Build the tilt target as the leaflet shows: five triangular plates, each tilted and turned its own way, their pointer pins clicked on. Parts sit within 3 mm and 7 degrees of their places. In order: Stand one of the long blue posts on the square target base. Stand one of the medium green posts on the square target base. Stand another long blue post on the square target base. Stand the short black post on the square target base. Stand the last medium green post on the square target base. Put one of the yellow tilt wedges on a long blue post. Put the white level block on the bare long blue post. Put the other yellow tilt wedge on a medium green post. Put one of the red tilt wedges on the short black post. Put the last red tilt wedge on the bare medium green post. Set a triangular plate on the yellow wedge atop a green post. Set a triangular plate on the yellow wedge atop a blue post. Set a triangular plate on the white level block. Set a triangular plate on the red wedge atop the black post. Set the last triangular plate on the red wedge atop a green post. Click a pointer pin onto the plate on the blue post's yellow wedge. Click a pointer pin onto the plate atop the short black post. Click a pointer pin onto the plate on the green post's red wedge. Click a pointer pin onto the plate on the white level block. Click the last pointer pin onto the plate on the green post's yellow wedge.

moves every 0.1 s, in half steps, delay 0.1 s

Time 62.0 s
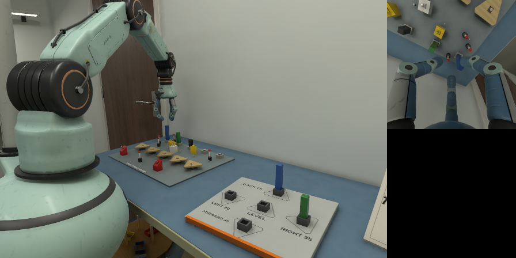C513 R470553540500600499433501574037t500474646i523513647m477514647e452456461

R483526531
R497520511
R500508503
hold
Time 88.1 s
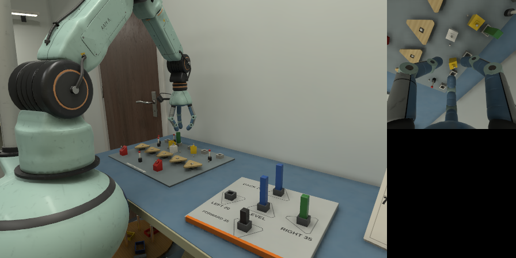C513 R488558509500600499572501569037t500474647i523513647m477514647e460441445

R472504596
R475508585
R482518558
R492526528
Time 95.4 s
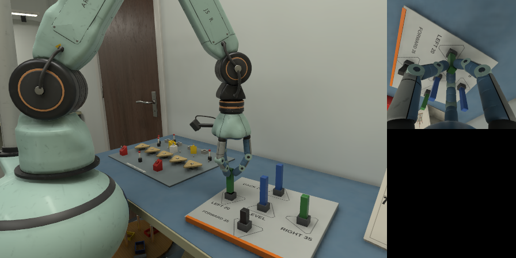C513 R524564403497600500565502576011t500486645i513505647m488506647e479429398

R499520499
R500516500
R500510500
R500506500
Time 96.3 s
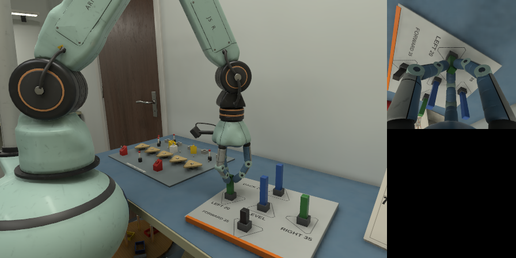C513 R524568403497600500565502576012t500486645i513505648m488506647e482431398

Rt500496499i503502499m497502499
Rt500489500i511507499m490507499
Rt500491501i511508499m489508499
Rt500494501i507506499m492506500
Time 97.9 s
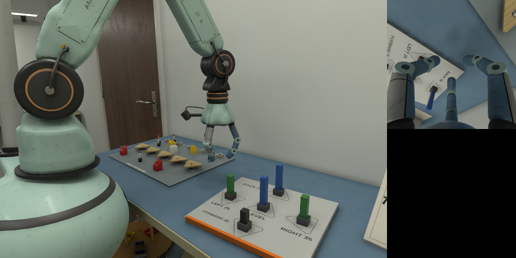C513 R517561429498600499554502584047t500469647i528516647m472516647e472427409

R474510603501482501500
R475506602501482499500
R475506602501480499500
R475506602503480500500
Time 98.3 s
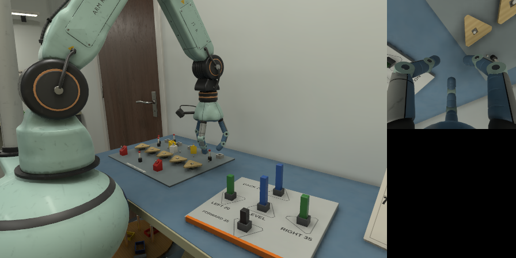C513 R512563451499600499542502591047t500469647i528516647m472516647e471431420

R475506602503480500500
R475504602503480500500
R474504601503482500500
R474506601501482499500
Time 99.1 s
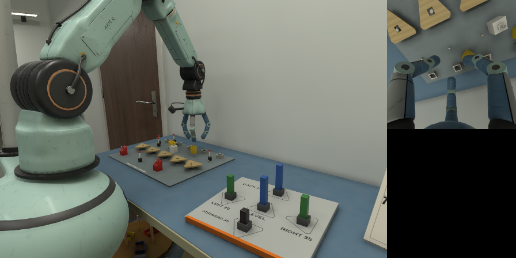C513 R501565495500600499515501599047t500469647i528516647m472516647e467443442

R492526531
R496518510
hold
hold
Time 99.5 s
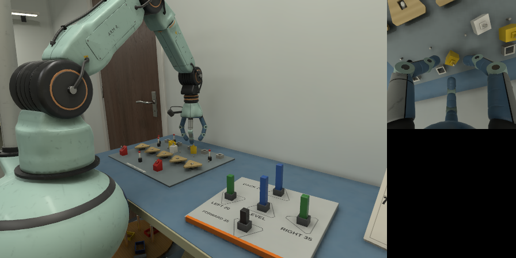C513 R499570503500600499512501599047t500469647i528516647m472516647e467449448

hold
R501510501500498500500
R503522503
R503534503
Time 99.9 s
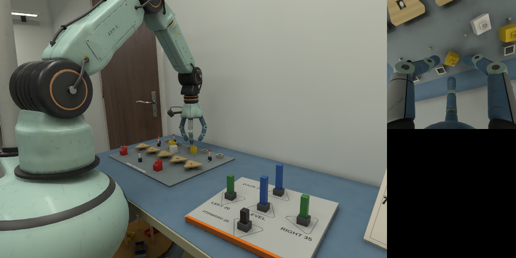C513 R499571504500600500512500599047t500469647i528516647m472516647e468449448

R501542501
R501538499
R501528499
R501516499501500499500
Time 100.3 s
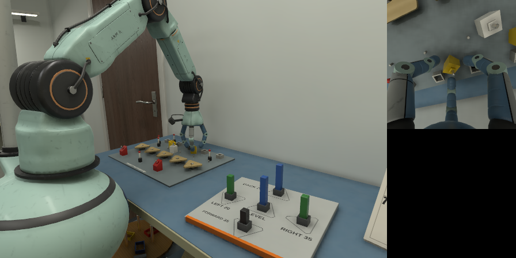C513 R500579504500600499512501599047t500469647i528516647m472516647e470454451

hold
hold
hold
Rt500512500i489494500m511494500
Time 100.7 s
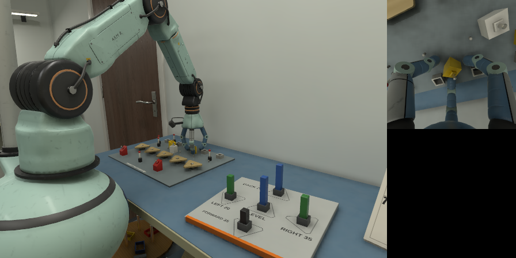C513 R500581504500600500512500599047t500469647i528516647m472516647e470455452

hold
Ri489494500m511494500
hold
Ri494496499m506496499
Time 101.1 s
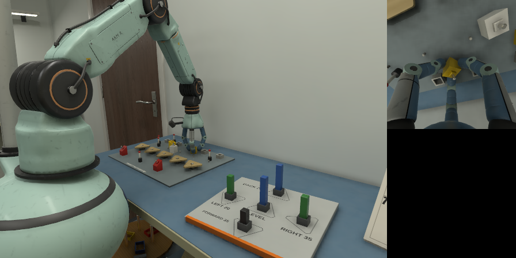C513 R500581504500600500512500599025t500480647i519510648m482510648e470455452

Ri491495498m509495497
Ri488495496m512494495
Rt500502499i485495494m514494493
Rt500503499i484496492m517495492
Rt500504499i483497492m518497491
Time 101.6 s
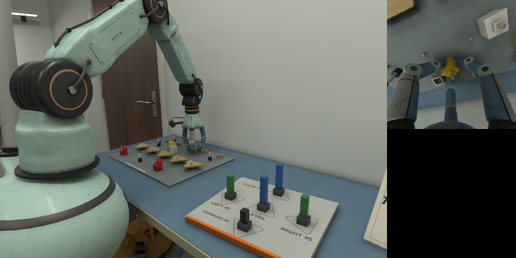C513 R500581504500600500512500599023t500480647i517508648m482507647e470455452

hold
hold
R499486501
R499470499
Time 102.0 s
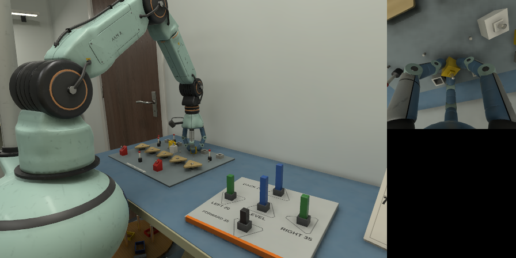C513 R500580504500600500512500599023t500480647i517508648m483508647e470455452

R508454486500502500500
R518446470500504500500
R532450448499508501500
R545460426499510501500
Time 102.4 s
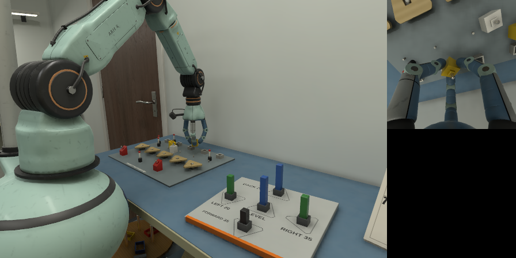C513 R502570499500600500514500599023t500480647i517508648m483508647e469449447

R549472416500512500500
R552476413500514500500
R549478413499516501500
R552478411497516500500
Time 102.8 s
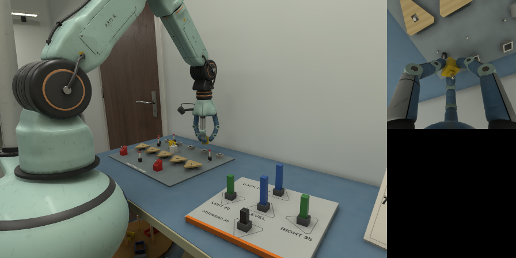C513 R513564481500600501523499597023t500480647i517508648m483508647e472441436

R555478411497516500500
R559480409497516500500
R558480411500514500500
R552480411500514500500
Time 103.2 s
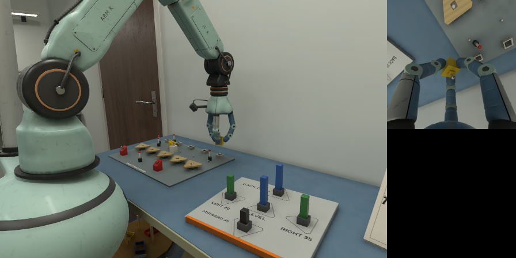C513 R525559462499600500535500594023t500480647i517508648m483508647e476436425

R549480411497516500500
R549480411497516500500
R550480409499514499500
R550480409499514499500
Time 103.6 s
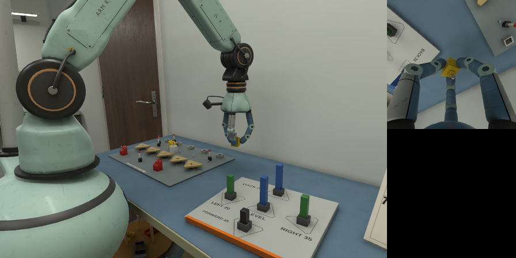C513 R536555442499600500545500589022t500480647i517508648m483508647e479433415

R550480412497516500500
R550480412497516500500
R550484412497514500500
R552490413500514500500
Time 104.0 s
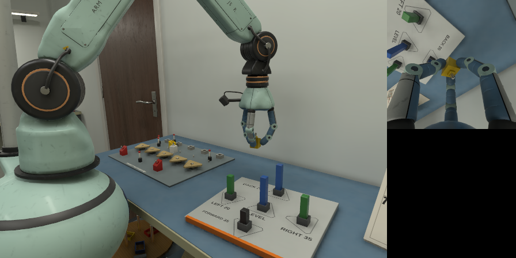C513 R546551422499600500555501584022t500480647i517508648m483508647e482433405

R546502422500512500500
R538512433499508499500
R524524459
R511528483
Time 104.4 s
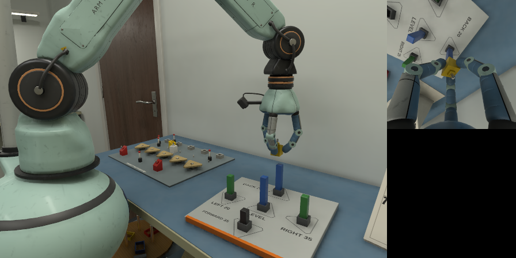C513 R556552406499600500561501579022t500480647i517508648m483508647e488435398

R503520494
hold
hold
hold
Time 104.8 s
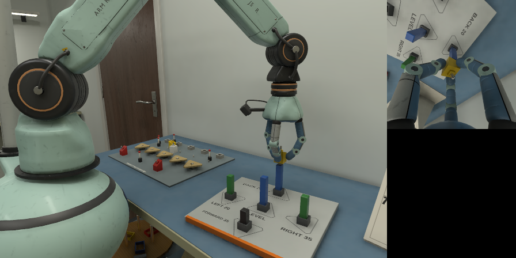C513 R556555405499600500561501579022t500480647i517508648m483508647e490437398

R501502504499502501500
R501506507
R503508506500502503500
R500508503
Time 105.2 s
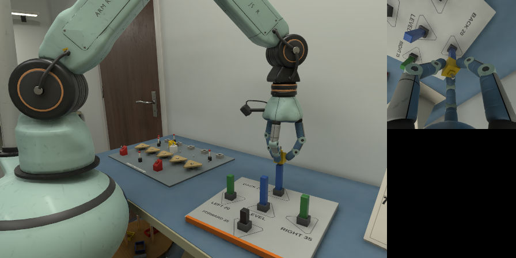C513 R556556406498600499562502579022t500480647i517508648m483508647e491438398

R500512500
R501514501
R501516501
R500516503
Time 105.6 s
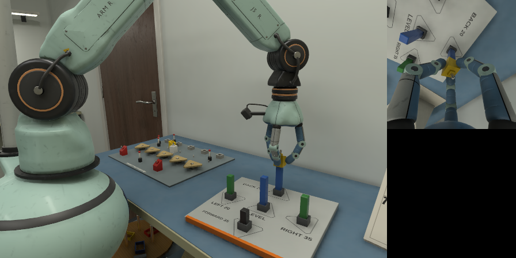C513 R557559406497600499562502578022t500480647i517508648m483508647e492439398

R499514501
R500510500
R500506500
hold
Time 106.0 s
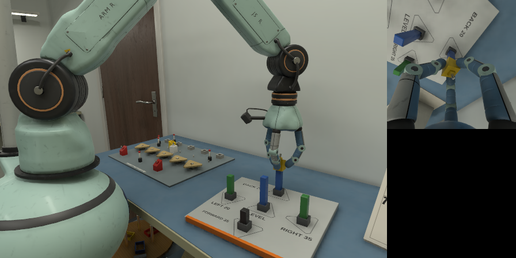C513 R557561406497600499562502578022t500480647i517508647m483508647e494441399

hold
Rt500501500i499500500m501500500
Rt500501500i499500500m501500500
Rt500498500i502501500m498501500
Rt500495500i503502500m497502500
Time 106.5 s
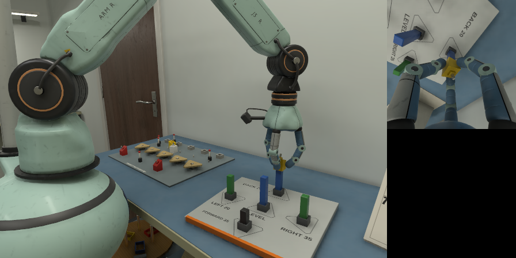C513 R557561407498600499562502578024t500480647i518509648m481509647e494441399

Rt500489499i509506499m492505499
Rt500489500i510507499m490507500
Rt500493500i507505499m494505500
Ri503503500
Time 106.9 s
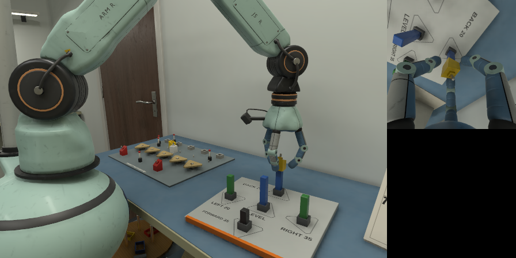C513 R557561407497600499562502578045t500469647i527514647m473514647e494441399

Ri500501500
hold
R500492500
R500478500
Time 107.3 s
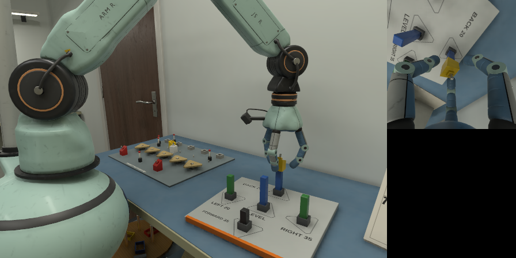C513 R557561407497600499562502578048t500468647i528516647m472515647e494441399

R496464507
R487454516500502500500
R472458537500510500500
R454474561499520501500
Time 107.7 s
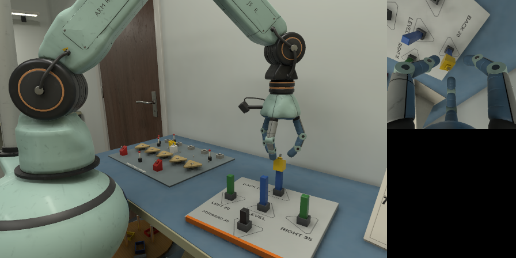C513 R555553409498600499563502577048t500468647i528516647m472515647e490437399

R442492575499528501500
R441504574500534500500
R441508574500536500500
R441510574500538500500
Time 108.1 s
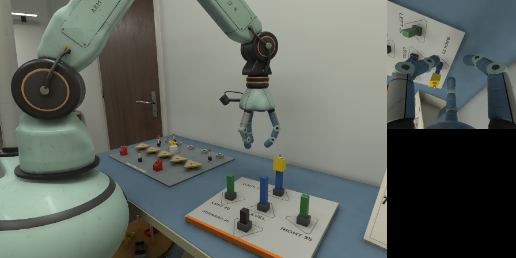C513 R543552425498600499579502562048t500468647i528516647m472515647e482432405

R440510575500538500500
R441510574500536500500
R444512574501536499500
R442514572501536499500
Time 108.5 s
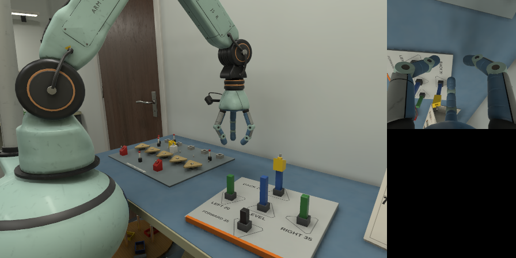C513 R530554441498600498593502537048t500468647i528516647m472515647e476431412

R442514572500536500500
R441514574501538501500
R441512574503538500500
R441510574501536499500
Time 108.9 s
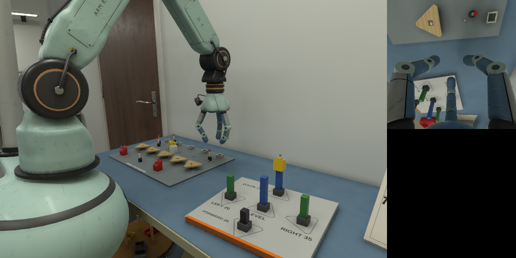C513 R517557457499600499599501510048t500468647i528516647m472515647e472431420

R440510575500536500500
R441510574501536501500
R441512574501538501500
R442514575501538499500
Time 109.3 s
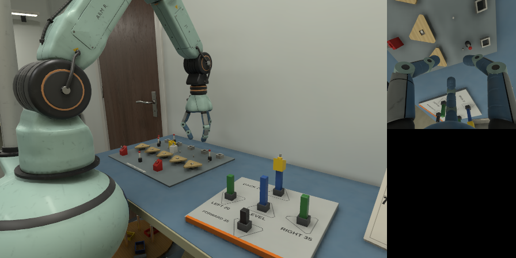C513 R505559474499600499599501483048t500468647i528516647m472515647e467433428

R442514575501536499500
R440512572500536500500
R438512574501538501500
R438514577503538500500
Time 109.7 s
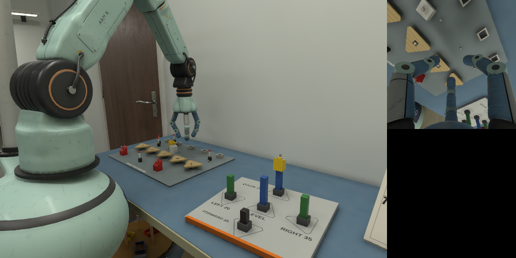C513 R492562490500600499590500456048t500468647i528516647m472515647e463436437

R440518575501532499500
R445522570500522500500
R459526553501514501500
R476532530
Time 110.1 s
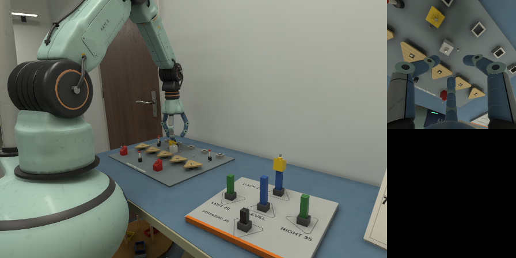C513 R480566505500600499579499439048t500468647i528516647m472515647e457442447

R489526511503502500500
hold
hold
hold
